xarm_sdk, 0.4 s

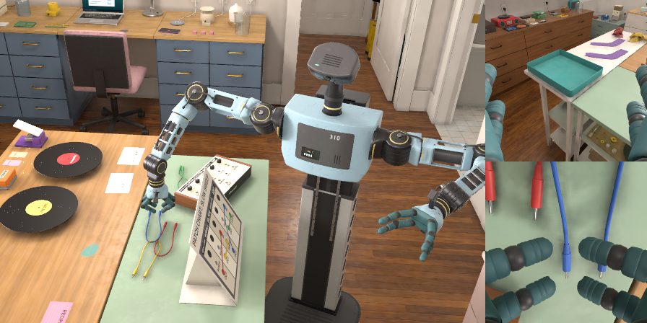R 255 -591 34, 0 1 -100, 45 -89 -1, 17, tips 19 -17 109, 19 17 109, -19 17 109, -19 -16 109. L 545 328 455, 88 -45 -15, -45 -89 0, 112, tips 19 66 131, 19 -66 131, -19 -66 131, -19 66 131. Base. Camera 1701 345 1374, -78 -32 -54, -39 92 2
right.set_servo_cartesian([255.5, -591.5, 33.9, -179.6, 0.1, 26.9])
right.set_gripper_position(131)
right.move_thumb(18.6, -16.8, 109.1)
right.move_index(18.6, 16.6, 109.2)
right.move_middle(-18.6, 16.7, 109.0)
right.move_ring(-18.6, -16.4, 109.3)
left.set_servo_cartesian([544.9, 328.3, 455.3, 178.7, -81.2, -25.8])
left.set_gripper_position(850)
left.move_thumb(18.6, 66.1, 131.1)
left.move_index(18.6, -66.1, 131.0)
left.move_middle(-18.6, -66.1, 131.0)
left.move_ring(-18.6, 66.1, 131.0)
base.move(0.0, 0.0, 0.0)

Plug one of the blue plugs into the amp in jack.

right.set_servo_cartesian([254.8, -590.7, 16.3, -179.9, 0.0, 27.0])
right.set_gripper_position(134)
right.move_thumb(18.6, -17.0, 109.2)
right.move_index(18.6, 17.0, 109.5)
right.move_middle(-18.6, 16.7, 109.6)
right.move_ring(-18.6, -16.9, 109.5)
left.set_servo_cartesian([545.0, 328.1, 455.3, 178.2, -81.3, -25.3])
base.move(0.2, 0.1, 0.0)
